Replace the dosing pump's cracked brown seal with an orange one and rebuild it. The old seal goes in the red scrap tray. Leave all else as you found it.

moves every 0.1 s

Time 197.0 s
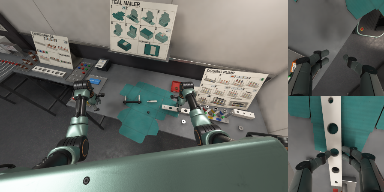C557 R567693346503599487524512596027t500478644i512523646m488523646e569621275 L414674341500600501522501402035t500527646i512475647m488474647e426620262 E493557

R499504495508499498500t500488501i500508500m500508500
R499505493508499498500t500486502i500508501m500508501
R499507493508500498500t500484502
R499508492507500498500t500484503
R500506495505500499500t500487503
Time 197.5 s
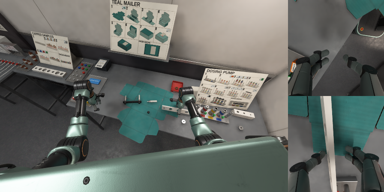C557 R567694344507600500523498597051t500462645i512531647m488531647e569624265 L414674341500600501522501402035t500527646i512475647m488474647e426620262 E493557

Rt500500501
R500499499501500500500t500506500
R500499499
hold
hold
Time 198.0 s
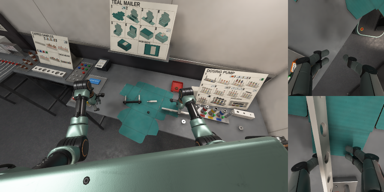C557 R567694344506600501523497597048t500466646i512531647m488531647e569625264 L414674341500600501522501402035t500527646i512475647m488474647e426620262 E493557

Rt500502500m500501500
R499499500
R495498501t500502499
R490497502
R489497502t500500499
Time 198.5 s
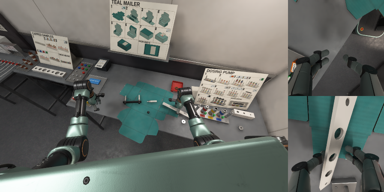C557 R564694345506600502523497597046t500468645i512531647m488532647e567625264 L414674341500600501522501402035t500527646i512475647m488474647e426620262 E493557

R490497502t500499500
R491495501
R493493500
R496491500
R499490500
